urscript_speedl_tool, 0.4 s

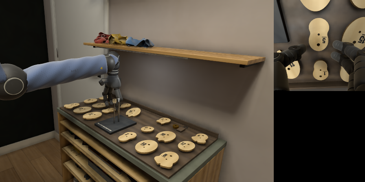R -120 391 1040, 1 100 2, -62 -1 78, 62, tips 0 -43 177, 15 41 178, -15 41 178. Base. Camera 441, 1 28 96, 100 -4 0

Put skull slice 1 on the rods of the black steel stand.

speedl(in_tool([0.000, 0.000, 0.000, 0.00, 0.00, 0.00]), a=5)
rq_move(151)
set_thumb([0.000, 0.000, 0.000])
set_index([0.000, 0.000, 0.000])
set_middle([0.000, 0.000, 0.000])
set_base([0.170, -0.043, -0.001])
